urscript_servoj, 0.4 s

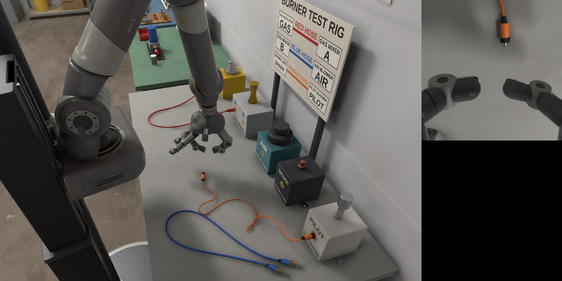R joints 14 27 20 139 -34 19 -117, 405 35 104, 1 2 -100, -81 58 0, 23, tips 0 -24 158, 30 125 157, 0 22 160, -30 122 160. Torso joints 880. Base. Camera 60 -673 804, 34 69 -64, 89 -46 -2
servoj([0.2415, 0.4631, 0.3502, 2.4341, -0.5917, 0.3347, -2.0447])
rq_move(217)
set_thumb([0.000, -0.024, 0.158])
set_index([0.030, 0.125, 0.157])
set_middle([0.000, 0.022, 0.160])
set_ring([-0.030, 0.122, 0.160])
set_torso([0.880])
set_base([0.000, 0.000, 0.0000])

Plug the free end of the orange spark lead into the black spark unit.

servoj([0.2290, 0.5410, 0.2210, 2.5056, -0.7130, 0.1954, -2.0804])
set_index([0.030, 0.124, 0.157])
set_ring([-0.030, 0.125, 0.156])
set_base([0.000, 0.000, -0.0005])
